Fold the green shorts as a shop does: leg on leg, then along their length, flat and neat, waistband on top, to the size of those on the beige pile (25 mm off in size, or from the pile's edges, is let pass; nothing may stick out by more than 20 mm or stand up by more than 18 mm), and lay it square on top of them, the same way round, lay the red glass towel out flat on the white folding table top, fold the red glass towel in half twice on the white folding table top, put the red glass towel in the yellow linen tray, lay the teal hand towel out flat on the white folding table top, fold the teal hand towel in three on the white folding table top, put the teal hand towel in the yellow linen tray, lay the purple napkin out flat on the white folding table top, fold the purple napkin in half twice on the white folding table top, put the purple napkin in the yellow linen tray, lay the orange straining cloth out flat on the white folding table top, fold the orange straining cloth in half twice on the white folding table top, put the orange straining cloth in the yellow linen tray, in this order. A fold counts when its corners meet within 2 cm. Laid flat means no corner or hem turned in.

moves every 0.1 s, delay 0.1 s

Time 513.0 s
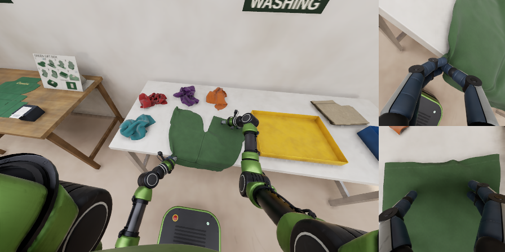C552 R578686399513586549597499475099t500441646i512558647m488558647e570641283 L473688333502576564591472531000t500507645i512501646m488495646e442644206 E508552

R500506499
R500506499
R499505499
R499505499
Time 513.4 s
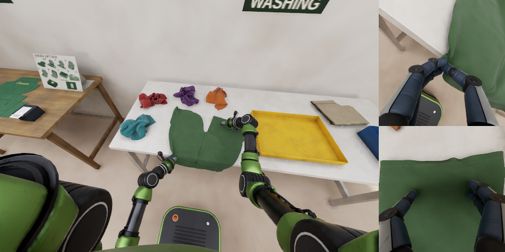C552 R578688399513586549597499475099t500441646i512558647m488558647e570641283 L473688333502576564591472531000t500507645i512501646m488495646e442644206 E508552

R499504499
R500503499
R500499499
hold
Rm500499500
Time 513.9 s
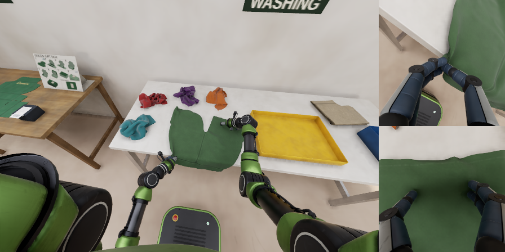C552 R578689399514586549597499475100t500441646i512558647m488558646e570641283 L473688333502576564591472531000t500507645i512501646m488495646e443644207 E508552

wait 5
R500500499
hold
R500501500m500499501
hold
hold
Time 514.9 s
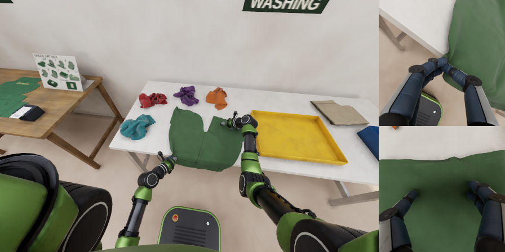C552 R578689399513586549597499475100t500441646i512558647m488558646e569641283 L473688333502576564591472531000t500507645i512501646m488495646e442644207 E508552

hold
R500500502500499501500 L501500500
R500499504 L503499499
R499499508501497501500 L505499499
